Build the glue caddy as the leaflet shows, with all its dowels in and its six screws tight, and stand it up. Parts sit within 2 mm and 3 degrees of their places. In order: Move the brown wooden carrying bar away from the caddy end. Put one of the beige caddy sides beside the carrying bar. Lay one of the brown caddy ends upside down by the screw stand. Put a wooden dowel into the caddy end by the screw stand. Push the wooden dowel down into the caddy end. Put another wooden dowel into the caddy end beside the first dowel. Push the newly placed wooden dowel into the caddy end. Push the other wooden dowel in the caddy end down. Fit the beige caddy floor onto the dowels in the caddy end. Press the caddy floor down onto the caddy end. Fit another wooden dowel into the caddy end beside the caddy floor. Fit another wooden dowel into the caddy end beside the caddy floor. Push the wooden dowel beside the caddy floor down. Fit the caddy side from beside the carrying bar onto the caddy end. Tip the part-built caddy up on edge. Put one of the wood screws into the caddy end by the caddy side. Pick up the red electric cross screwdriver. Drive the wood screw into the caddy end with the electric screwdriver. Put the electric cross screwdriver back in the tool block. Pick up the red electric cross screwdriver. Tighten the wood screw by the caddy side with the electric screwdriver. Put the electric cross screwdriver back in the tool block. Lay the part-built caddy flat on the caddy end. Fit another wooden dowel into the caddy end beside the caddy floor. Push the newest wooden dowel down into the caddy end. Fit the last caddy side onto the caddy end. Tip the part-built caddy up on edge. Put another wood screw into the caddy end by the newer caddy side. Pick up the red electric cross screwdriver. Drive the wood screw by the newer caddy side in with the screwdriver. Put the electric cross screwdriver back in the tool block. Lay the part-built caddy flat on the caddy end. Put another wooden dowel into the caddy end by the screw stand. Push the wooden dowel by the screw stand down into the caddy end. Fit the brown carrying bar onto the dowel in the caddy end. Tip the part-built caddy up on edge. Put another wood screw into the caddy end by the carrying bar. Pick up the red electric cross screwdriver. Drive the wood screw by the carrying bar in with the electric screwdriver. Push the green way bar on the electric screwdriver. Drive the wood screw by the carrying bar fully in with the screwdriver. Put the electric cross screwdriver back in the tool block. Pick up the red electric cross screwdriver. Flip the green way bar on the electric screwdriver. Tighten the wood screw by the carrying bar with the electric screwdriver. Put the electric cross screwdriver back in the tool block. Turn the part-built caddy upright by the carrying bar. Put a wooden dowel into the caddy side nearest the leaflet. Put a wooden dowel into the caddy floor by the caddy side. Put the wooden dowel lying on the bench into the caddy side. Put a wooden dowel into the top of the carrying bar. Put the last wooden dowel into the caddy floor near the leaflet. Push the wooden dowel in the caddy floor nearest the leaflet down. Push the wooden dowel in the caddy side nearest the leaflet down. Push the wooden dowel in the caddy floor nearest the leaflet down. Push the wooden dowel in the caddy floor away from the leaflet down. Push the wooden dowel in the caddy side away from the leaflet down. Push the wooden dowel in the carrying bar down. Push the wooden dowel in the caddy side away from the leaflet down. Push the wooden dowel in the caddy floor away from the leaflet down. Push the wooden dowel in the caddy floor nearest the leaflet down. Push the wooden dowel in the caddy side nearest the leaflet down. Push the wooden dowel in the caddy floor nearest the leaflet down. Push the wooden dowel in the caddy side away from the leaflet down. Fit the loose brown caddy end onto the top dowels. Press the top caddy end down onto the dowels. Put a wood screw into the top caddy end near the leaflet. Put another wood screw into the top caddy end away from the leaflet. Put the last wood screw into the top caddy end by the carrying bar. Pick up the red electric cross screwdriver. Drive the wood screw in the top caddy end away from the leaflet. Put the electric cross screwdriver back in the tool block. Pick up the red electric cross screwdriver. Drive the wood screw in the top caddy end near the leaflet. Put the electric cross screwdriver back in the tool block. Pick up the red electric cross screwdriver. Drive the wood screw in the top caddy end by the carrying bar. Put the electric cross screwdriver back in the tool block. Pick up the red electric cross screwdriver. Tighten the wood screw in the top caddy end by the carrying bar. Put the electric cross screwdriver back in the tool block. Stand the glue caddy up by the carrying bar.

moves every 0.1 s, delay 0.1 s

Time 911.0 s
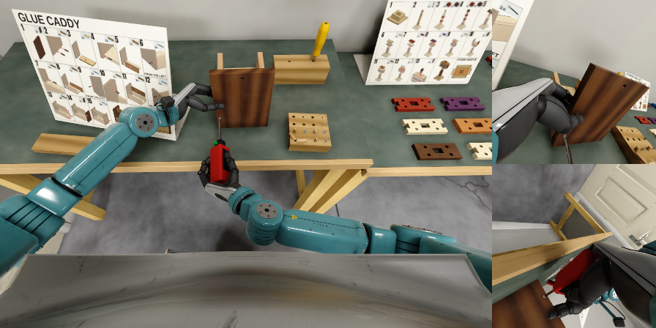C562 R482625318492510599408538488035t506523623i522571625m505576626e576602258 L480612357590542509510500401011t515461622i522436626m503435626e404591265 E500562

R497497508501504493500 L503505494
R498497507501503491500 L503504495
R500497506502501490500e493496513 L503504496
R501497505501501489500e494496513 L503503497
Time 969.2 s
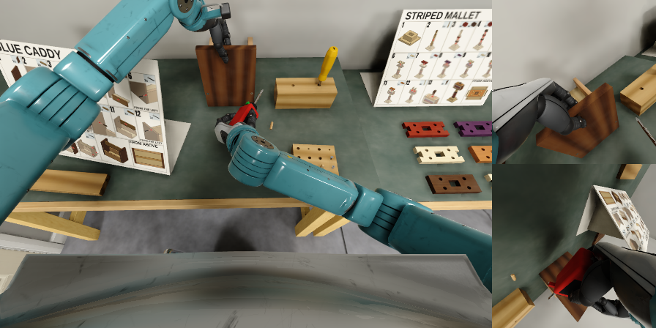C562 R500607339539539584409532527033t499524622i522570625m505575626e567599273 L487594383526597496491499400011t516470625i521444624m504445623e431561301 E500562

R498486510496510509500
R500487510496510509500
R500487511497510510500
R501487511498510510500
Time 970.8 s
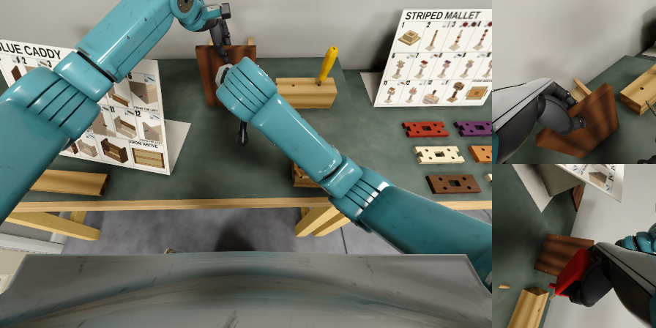C562 R504592351546570555423501564033t497524621i522569625m505575626e555592282 L487594383526597496491499400011t516470625i521445624m505445624e431561302 E500562

R508487513497510510500e504486516
R508487513497510510500e504486514
R509487512497510510500e501488511
R510488511497510510500e502489511
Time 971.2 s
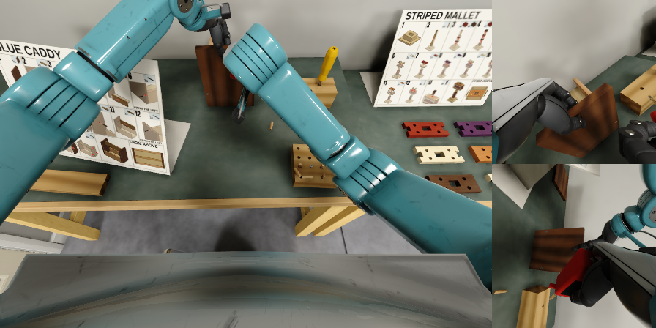C562 R507587355542579545433493574033t497524621i522569625m506575626e557587287 L487595382526597497492499400011t516471625i521445624m505445624e432561299 E500562

R510489511497510510500e505488512
R511489512497510510500e508487512
R512489513497510510500e509486512
R513491514496510510500e510486511
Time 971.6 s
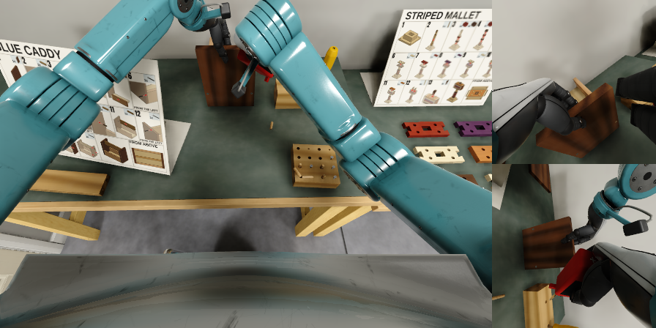C562 R511584359537586536445489583032t497524621i522569625m506575626e559583291 L487595382526597497492499400011t516471625i521445624m505445624e432561299 E500562

R513492515497510510500e510486510
R514493516497510510500e511486509
R515495516497510510500e511487509
R514496516497510510500e511487508
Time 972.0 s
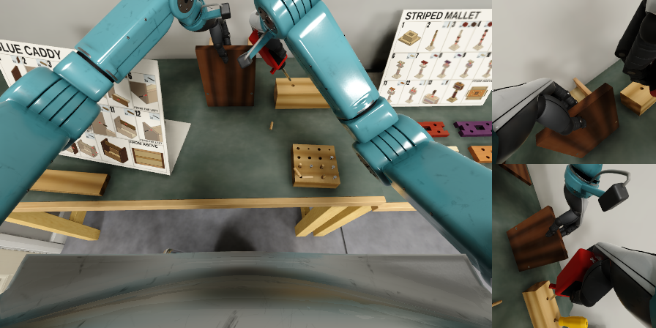C562 R517581367527593525463486592032t496524621i522569625m506575626e563575297 L487594383526597496491499400011t516471625i521445624m505445624e431561301 E500562

R514497516497510509500e511487507
R515496516497510510500e512487507
R517498516497510510500e512488506
R518498515497510510500e509492503
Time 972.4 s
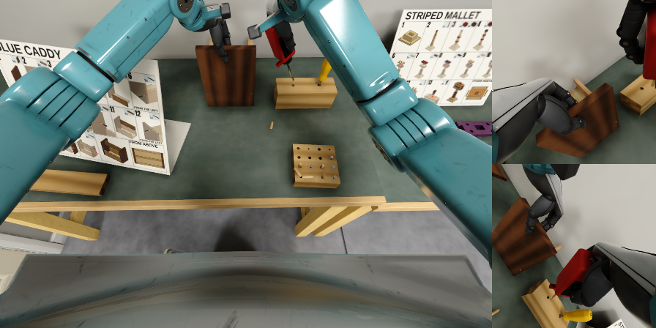C562 R523580373516597517478487597032t496524621i522569625m506575626e569571299 L487595382526597497492499400011t516471625i521445624m505445624e432561299 E500562

R519498514497510510500e506495502
R519499514497510510500
R519500515497510510500
R518500513497510510500 Lt501453475
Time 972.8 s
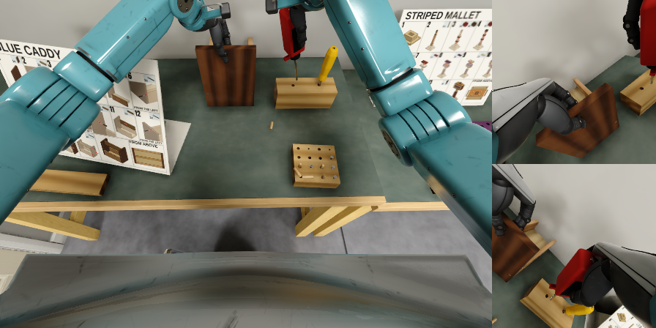C562 R531580379503599510495490599032t496524621i522569625m506575626e571569300 L487595382526597497492499400011t516471625i521445624m505445624e432561299 E500562

R518501512497510509500
R518501512497510509500
R517503511498509509500
R512506509499506506500
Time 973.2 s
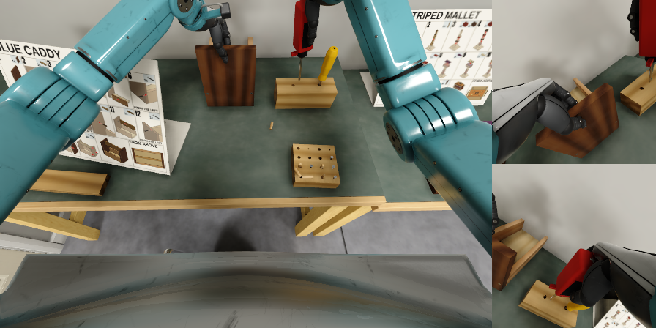C562 R538581384490599506510495599032t496524621i522569625m506575626e573568300 L487595382526597497492499400011t516471625i521445624m505445624e432561299 E500562

R506509507499503503500
R502508505
R500506503
R500503501
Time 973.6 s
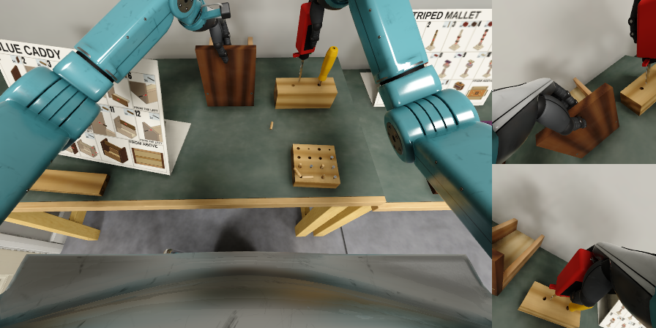C562 R540584386487599505513497599032t496524621i522569625m506575626e573568300 L487595382526597497492499400011t516471625i521445624m505445624e432561299 E500562

Rt510528493m500487497
hold
hold
R500500501500501501500
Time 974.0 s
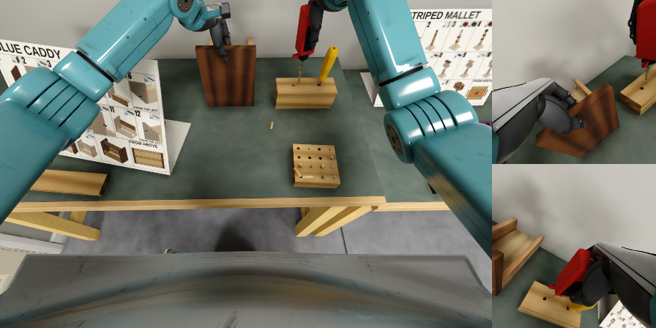C562 R539585386488599505513496599032t497524621i522569625m506575626e573568300 L487595382526597497492499400011t516471625i521445624m505445624e432561299 E500562

R499500501
R499500501499500502500
R499499501499500503500
R499499501500500504500
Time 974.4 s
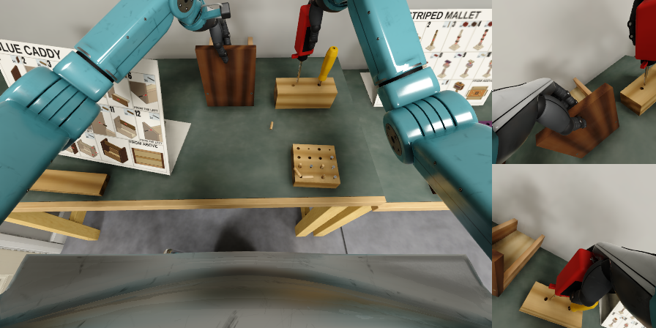C562 R539585386485599504514498599032t497524621i522569625m506575626e572568300 L487595382526597497492499400011t516471625i521445624m505445624e432561299 E500562

R499500501500500504500
R499500501500500503500
R499500501500500502500
R499500501500500502500
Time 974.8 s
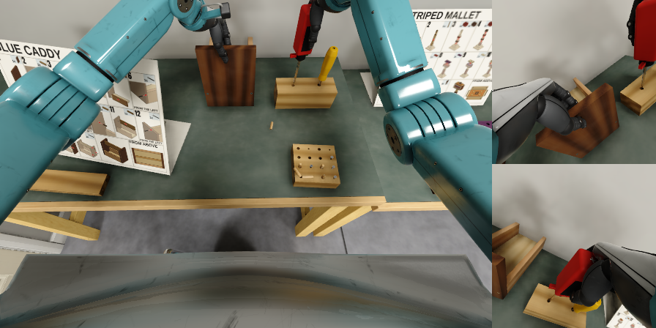C562 R538585386480598504514498599032t497524621i522569625m506575626e572569300 L487595382526597497492499400011t516471625i521445624m505445624e432561299 E500562

R500500500
hold
hold
hold
R501503501
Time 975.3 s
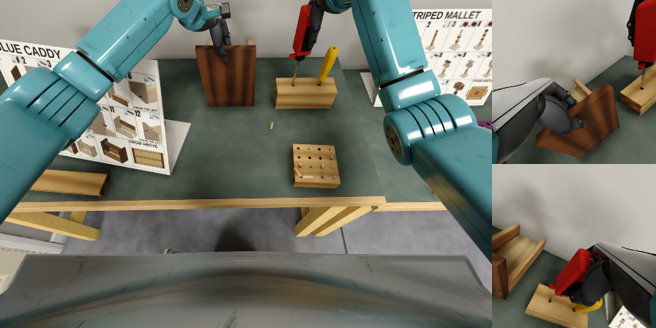C562 R538586386479598504514499599032t497524621i522569625m506575626e573569300 L487595382526597497492499400011t516471625i521445624m505445624e432561299 E500562

R502508500
R502511500t511529492
R501510501
R500510501 Lt502453475m500508495
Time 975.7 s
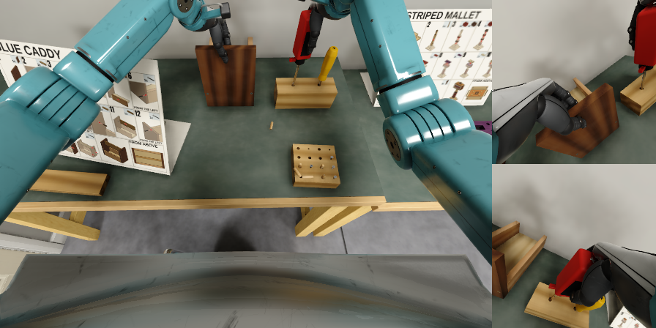C562 R539590386479598504514499599033t497524621i522569625m506575626e573571298 L487595382526597497492499400011t516471625i521445624m505445624e432561299 E500562

R500511501
R500511501
R500509501
R500506500
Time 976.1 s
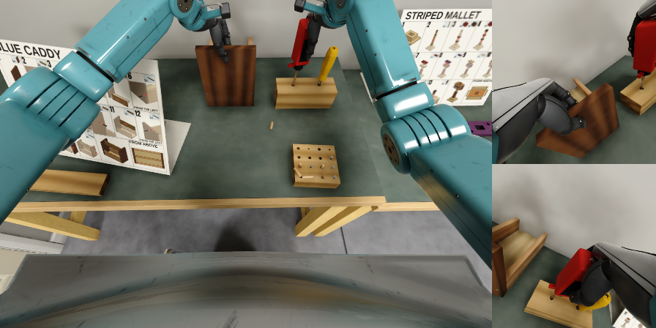C562 R539594386479598504514499599033t497524621i522569625m506575626e573573297 L487595382526597497492499400011t516471625i521445624m505445623e432561299 E500562

hold
R500499501
hold
hold
R500501501
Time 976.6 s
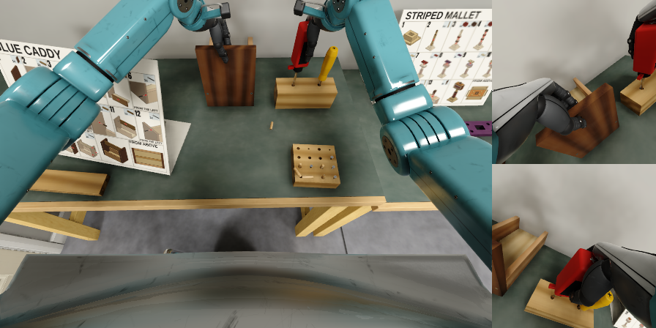C562 R539595386479598504514499599033t497524621i522569625m506575626e573573297 L487595382526597497492499400011t516471625i521445624m505445623e432561299 E500562

R500504501
R499507501
R499508501
R499509500
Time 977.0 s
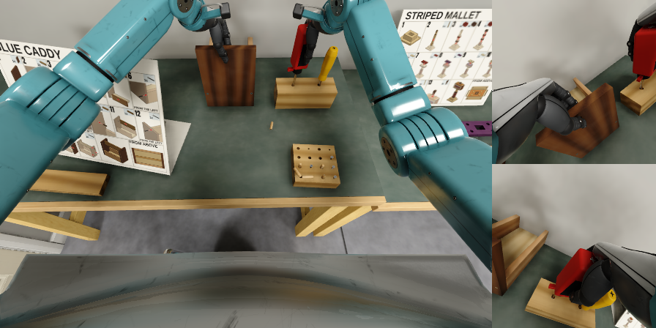C562 R539598387479598504514499599033t497524621i522569625m506575626e573574297 L487595382526597497492499400011t516471625i521445624m505445623e432561299 E500562

R500510500
R500509500
R499507500
R499504500
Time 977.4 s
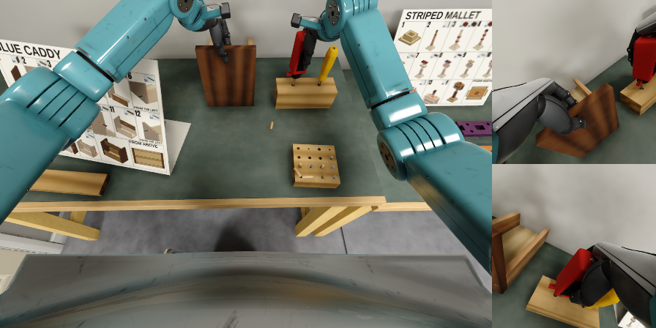C562 R539601386479598504514499599033t497524621i522569625m506575626e573576296 L487595382526597497492499400011t516471625i521445624m505445623e432561299 E500562

R500502500
hold
hold
hold
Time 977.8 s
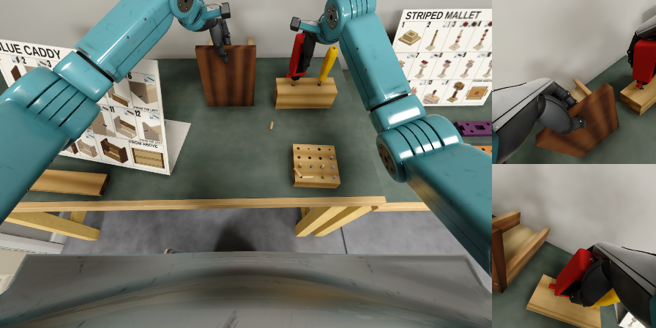C562 R539602386479598504514499599032t497524621i522569625m506575626e573576295 L487595382526597497492499400011t516471625i521445624m505445623e432561299 E500562

Lt503453475m499508496
R500500500t505515498i499491498m500494499
Rt499500500i500499500m500499500
Rt500499500i500501500m500501500
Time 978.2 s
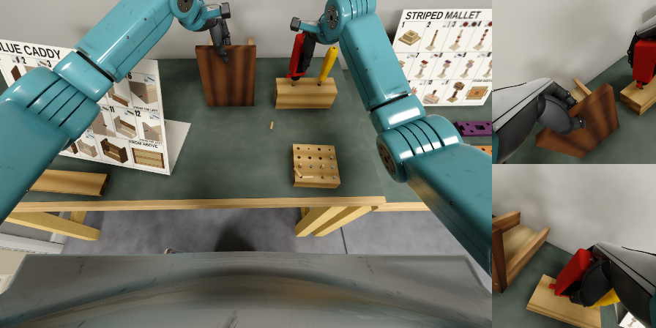C562 R539603386479598504514499599034t497523621i522569625m507575626e573576295 L487595382526597497492499400011t516471625i521445624m504445623e432561299 E500562

Rt500499500i500502500m500502500
Rt501499500i500502500m500502500
Rt500498500i500502500m500503500
Rt508495501i500504500m499502499
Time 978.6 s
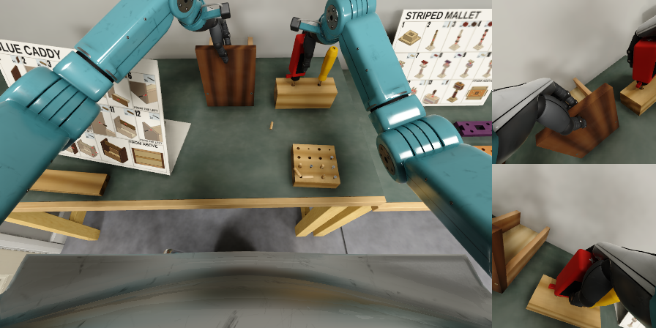C562 R539602386479598505514498599039t497521621i522572625m507578627e573576295 L487595382526597497492499400011t516471625i521445624m503445623e432561299 E500562

Rt515495502i499505500m498499499
Rt514498502i499503500
Rt509500502m499498500
Rt505495501i500506500m499505500
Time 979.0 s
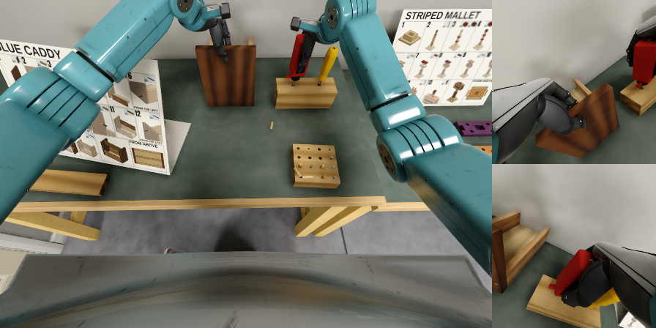C562 R539602386479598504514498599045t511516624i521576625m505577626e573576295 L487595382526597497492499400011t516471625i521445624m503445623e432561299 E500562

Rt504493501i500507500m500506500
hold
Rt501497500
hold
hold
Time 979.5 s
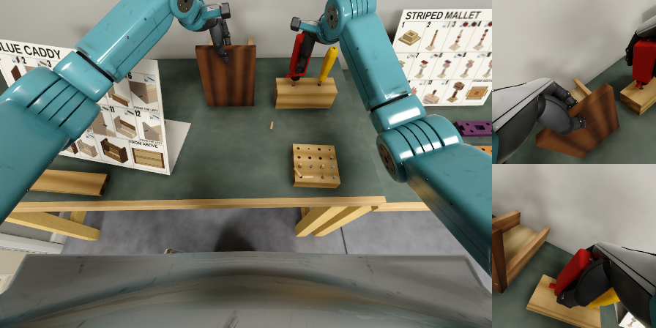C562 R539602386479598504514499599058t515510624i521583625m505583626e573576295 L487595382526597497492499400011t516471625i521445624m503445623e432561299 E500562

Rt500495500i500505500m499505500
hold
Ri500504500
hold
R500496501
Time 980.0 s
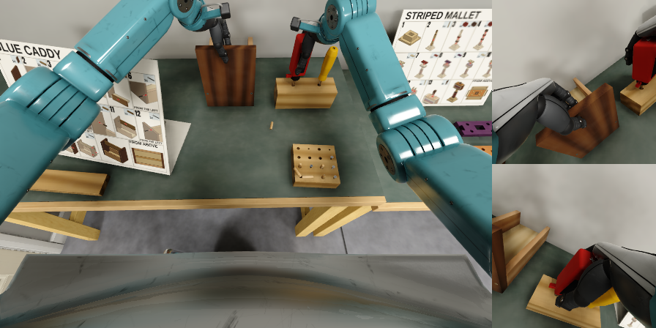C562 R539602386479598504514499599067t515505625i521588625m504588626e573576295 L487595382526597497492499400011t516471625i521445624m503445623e432561299 E500562

R500489500
R500480499
R499472500
R499467501 L499500501
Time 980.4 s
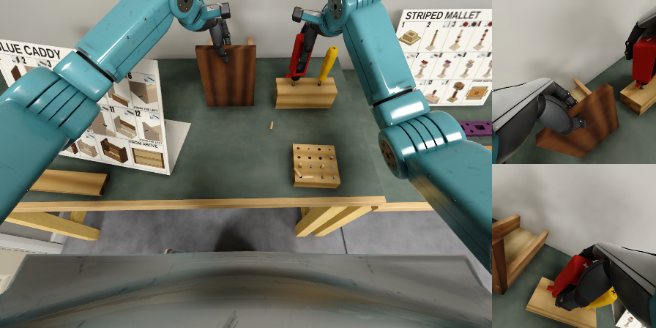C562 R539594386479598505514498599068t515505625i521588625m504588626e573574297 L487595382526597497492499400011t516471625i521445624m503445623e432561299 E500562

R500465501 L500501499500499501500
R501467499500499500500e505482508 L502501496
R501472496500497499500e508484506 L504500492500499500500
R502481492502494497500e510493501 L505500488500498500500
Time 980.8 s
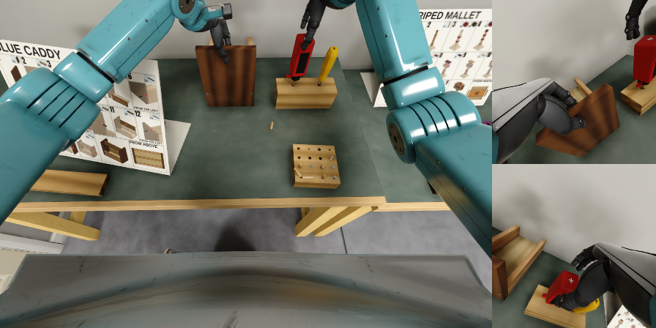C562 R539581385479598504512498599068t515505625i521588625m504588626e574567300 L487595381525597497494499400011t515470625i521444624m503445623e431562299 E500562

R502491485504491495500e513506495 L506500487500498500500
R505500480504488493500 L506500487500499500500
R506504479504487493500 L506500488500499500500
R506504480505487493500 L506500488500498499500
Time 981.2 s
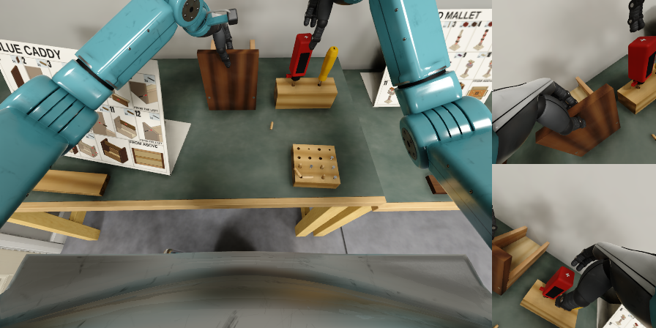C562 R541579379486599507498492600068t515505625i521588625m504588626e579569298 L489595377525597499497499400011t515470625i521444624m503444624e430564298 E500562

R506504480505487493500 L506500488500498499500
R506503481505487493500 L506500487499498500500
R506502481505487493500 L506500488499498500500
R507502480505487493500 L506501488500498500500
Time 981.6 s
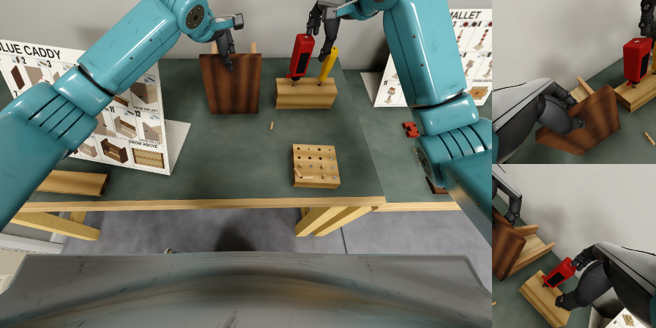C562 R545581370496599515475484596068t515505625i521588625m504588626e589576291 L491595372526597499502499400011t514470625i521444624m503444624e429566297 E500562

R507502480504487493500 L506501487e496502498
R506502480504488493500 L506501487500499500500
R506502481505488493500 L506501487499498500500t506454476i498533478m502510495
R506503481505487493500 L506501487499498500500
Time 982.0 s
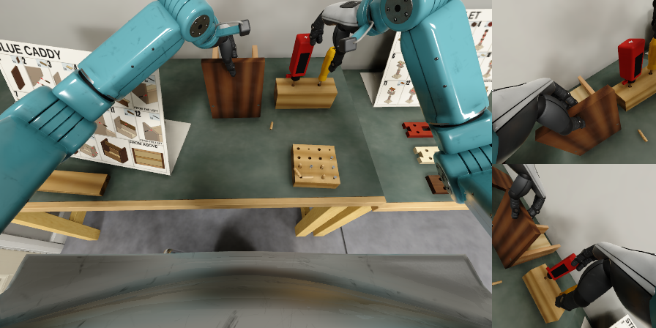C562 R548582362503597523456481588068t515505625i521588625m504588626e598578285 L493595368525597501505499400011t514470625i521444624m504444624e428567296 E500562

R505505480505487493500 L506501487500498500500
R503508480505487493500 L506500487
R502511480505487493500 L506500487499498500500
R502512481504488493500 L506500488499498500500
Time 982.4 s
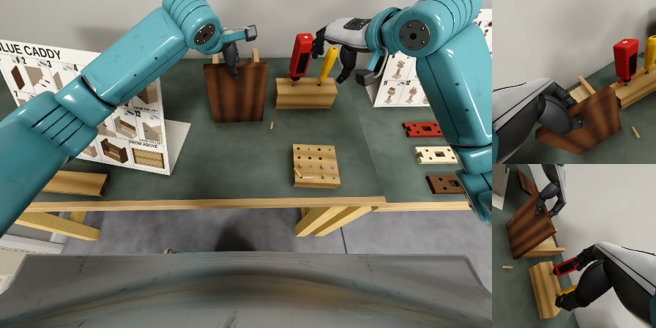C562 R550585354508594532438480576068t515505625i521588625m504588626e606580278 L495595363525597501509499400011t514470625i521444624m505443624e428569295 E500562

R502512482504488493500 L506500488500498500500
R502513482505487493500 L505500487500498500500
R502514482505487493500 L506500487500498500500t508455476
R503513481505487493500 L506501487
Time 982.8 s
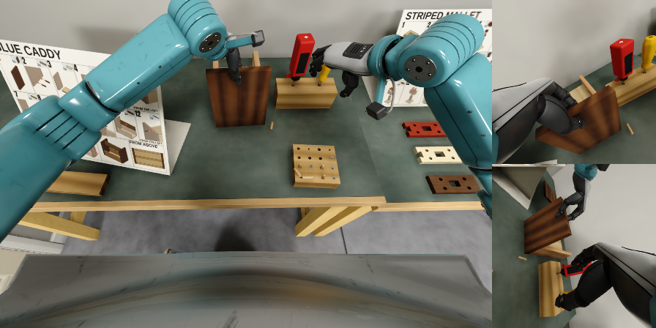C562 R551590347511591541423482561068t515505625i521588625m504588626e612580270 L497595359525597502513499401011t514470625i521444624m505443624e429570294 E500562

R503513481505488493500 L505501487500499499500
R503514482505488493500 L504500488500498500500
R502514482505487493500 L504500490499498500500
R503514481505487492500 L503500492
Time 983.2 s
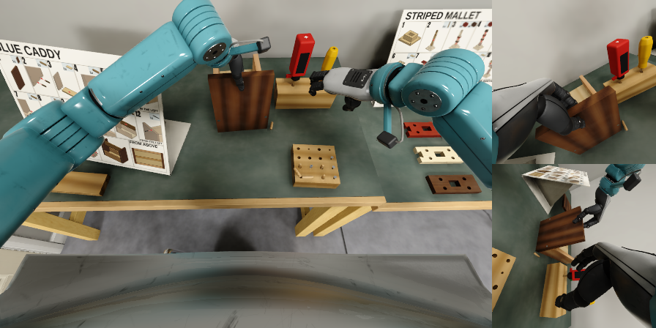C562 R552595340512586549413486546068t515505625i521588625m504588626e618579264 L498595355525597503515499401011t514470625i521444624m505443624e429571294 E500562

R504515480505487492500 L502501495
R503514480504487493500 L502501496500500500500
R503513481504488493500
R503511484505489494500 Lt509455476m499512494
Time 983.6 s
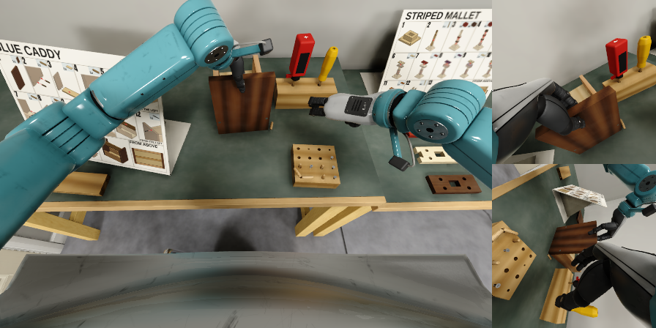C562 R553601333511581557404493528068t515505625i521588625m504588626e624576256 L499595354525597503516499401011t514470625i521444624m505443624e429572294 E500562

R503509487504490495500
R502506491502493496500
R501504494502495497500
R500503496
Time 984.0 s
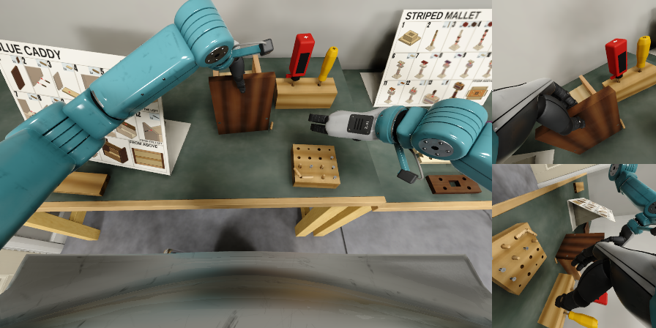C562 R554604328508577564401499514068t515505625i521588625m504588626e629571250 L499595354525597503516499401011t514470625i521445624m503443624e429572294 E500562

hold
R500500499
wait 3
Lt510454475 B498500500
B490500501
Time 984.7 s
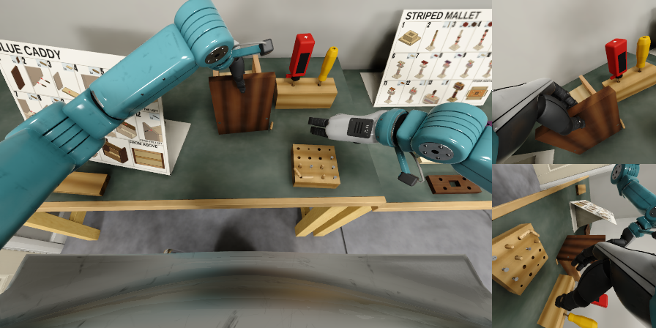C562 R554605327508577564401499513068t515505625i521588625m504588626e629571250 L499595354525597503516499401011t514470625i521445624m503443624e429572293 E500562

B477501503
B467501504
B468501504
B479500503
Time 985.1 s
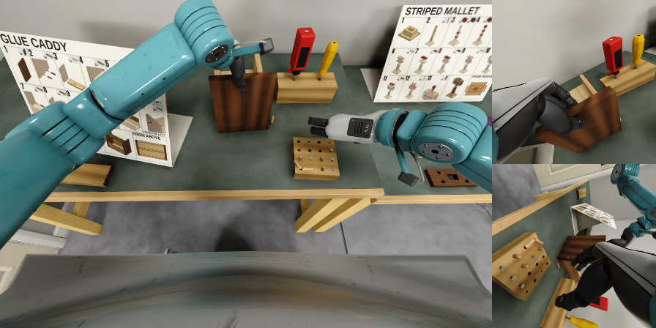C562 R553602324509576564401499515068t515505625i521588625m504588626e627569245 L498593352525597503514499401011t514470625i521445624m503443624e428570291 E500562

hold
hold
hold
hold
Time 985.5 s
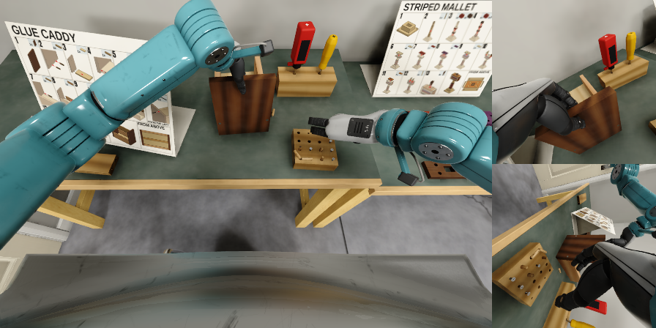C562 R555600327510576564401499516068t515505625i521588625m504588626e628566248 L501590354525597502513499401011t514470625i521445624m503444624e429567297 E500562

hold
Lt511454475
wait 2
L500501500500500500500t506474491i499518491m501506497
L500501499t499500500i500501500m500501500
L501501498t500501500i499499500m500499500
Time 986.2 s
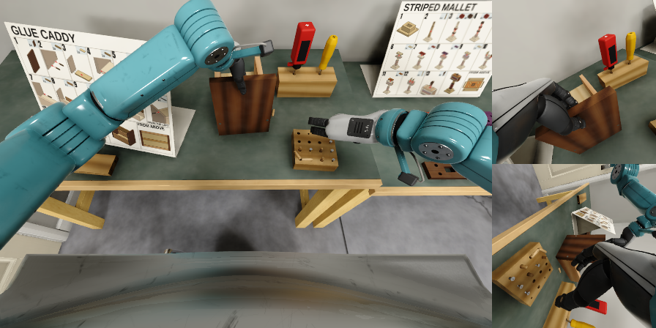C562 R555600327510577564401499516068t515505625i521588625m504588626e628566248 L500590354525597502513499401012t515471625i522445624m503444624e429567296 E500562

L501500496i499500500
L498499496500500498500i499500499
L495497497500500495500t500501499i500500499m500500499
L491496497500501492500t500506499i500494499m500494499
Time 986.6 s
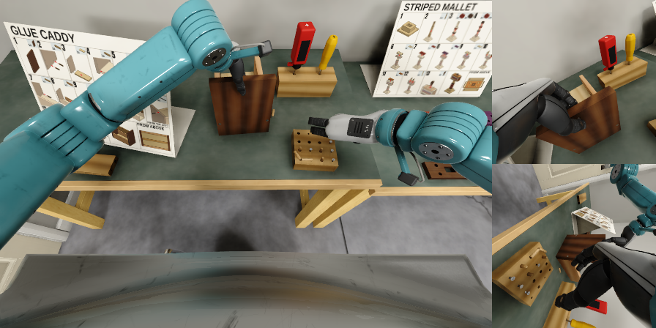C562 R555600327510577564401499516068t515505625i521588625m504588626e628566248 L500589353528596502513499401016t514472625i521441625m503440625e428567295 E500562

L489497497501501490500t500509500i500485501m500486500
L489498498501501488500t501512500i500477500m501479500
L491499499501501488500t501508500i500485501m501486501
L493500500501500488500i500496500m501495501
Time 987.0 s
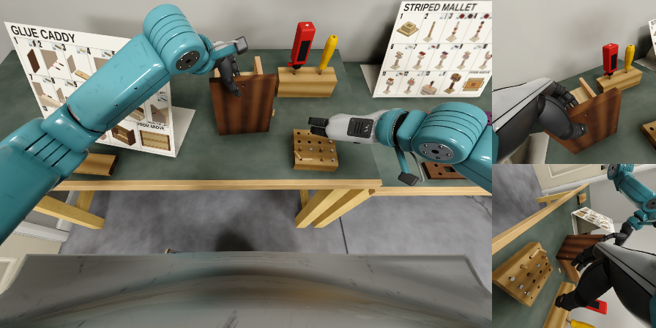C562 R555600327510576564401499516068t515505625i521588625m504588626e628566248 L496588352542591503511498401044t515482624i521422625m503423625e421571291 E500562

L493500500501500488500t500501500
L492500499500501488500m500502500
L492501500501501488500
L493501500501501487500
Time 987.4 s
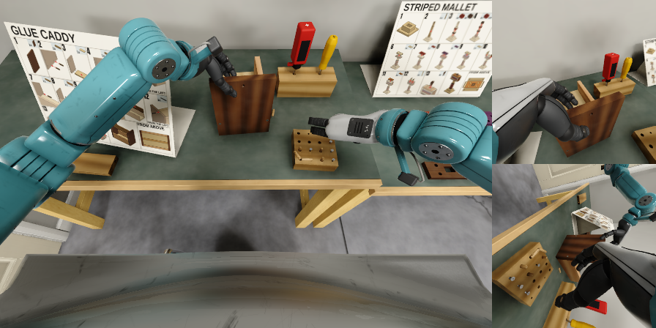C562 R555600327510577564401499516068t515505625i521588625m504588626e628566248 L494587352557582503509497400047t515484624i521422625m504422625e415575285 E500562

L493501499501501487500
L492500499501501488500
L493500500501501488500
L493502500501501488500
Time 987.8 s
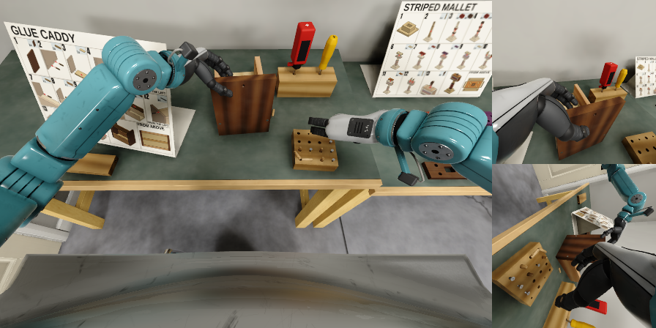C562 R555600327510577564401499516068t515505625i521588625m504588626e628566248 L491587352573568503507497400047t515484624i521422625m504422625e408579277 E500562

L494503499501501488500e489505486
L495504499501500488500t500495500i500503500m500501500e490504487
L496504500501500488500t500498500i500502500e493505487
L496505500500501489500t501494499i500504500m500502500e496505489
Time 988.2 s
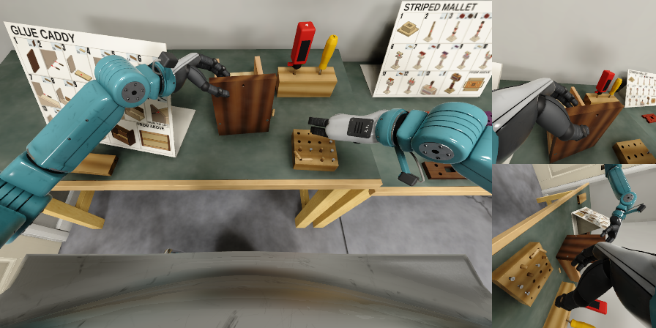C562 R555599327510577564401499516068t515505625i521588625m504588626e628565248 L489588351584554504506498400043t515482624i521424625m504423625e404581271 E500562

L498504499500501492500t500501500i501500500m500501500
L499502500501500495500i500499500
L499501500500500496500
hold
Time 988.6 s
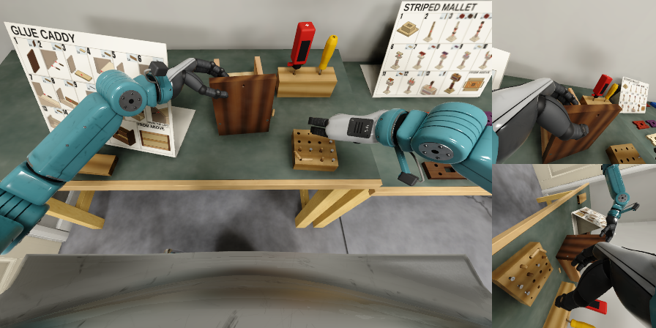C562 R555600327510577564401499516068t515505625i521588625m504588626e628566248 L489589351589546503505497400043t515482624i521424625m504424625e403583269 E500562

hold
hold
L500500501t500495500i500504500m500505500
hold
L500500502t500495500i500504500m500505500
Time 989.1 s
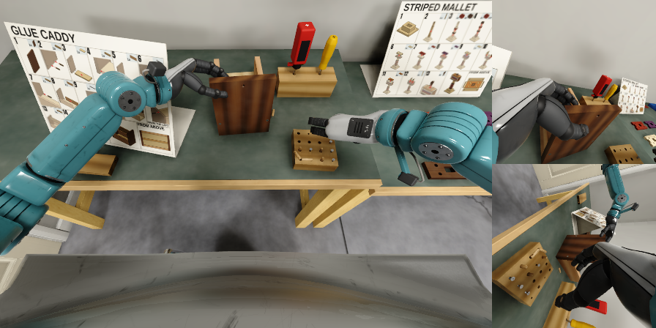C562 R555600327510577564401499516068t515505625i521588625m504588626e628566248 L488589351589545503505497400039t515480624i521426625m504426625e403583269 E500562

L500500502t500496500i500504500m500505500
Lt500496500i500504500m500505500
Lt500496500i500504500m500505500
Lt500496500i500504500m500505500
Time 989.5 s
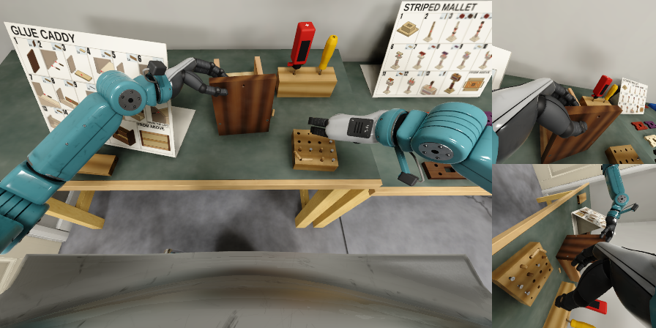C562 R555600327510577564401499516068t515505625i521588625m504588626e628566248 L488589352589545503505497400027t515475624i521431625m504433625e404583269 E500562

Lt500496500i500504500m500505500
Lt500496500i500504500m500505500
Lt500495500i500504500m500505500
L500500501501500500500t500501500i500504500m500505500
